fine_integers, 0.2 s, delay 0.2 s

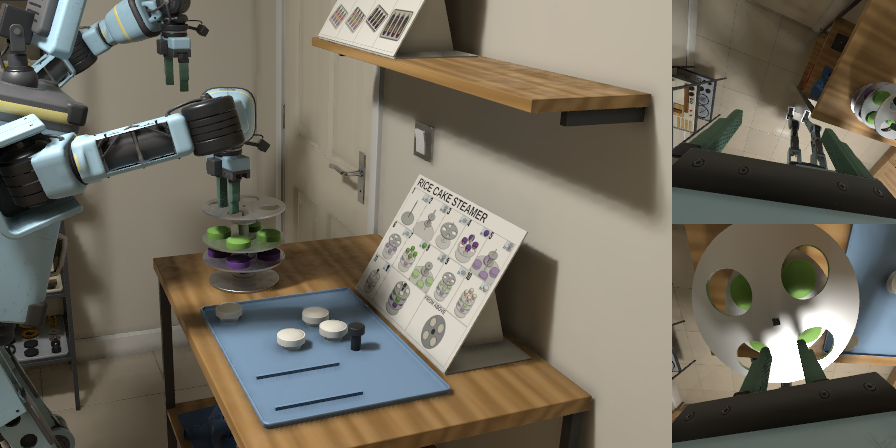R 456 -110 190, -1 -1 -100, 18 -98 1, 37. L 481 309 404, 0 0 -100, 0 -100 0, 110. Base. Camera -163 -1718 725, 46 83 -32, 88 -48 2
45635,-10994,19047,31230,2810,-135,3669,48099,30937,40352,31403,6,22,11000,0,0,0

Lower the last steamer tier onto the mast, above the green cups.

45577,-11114,18322,31166,2944,-25,3006,48095,30952,40337,31400,6,20,11000,1,-5,0
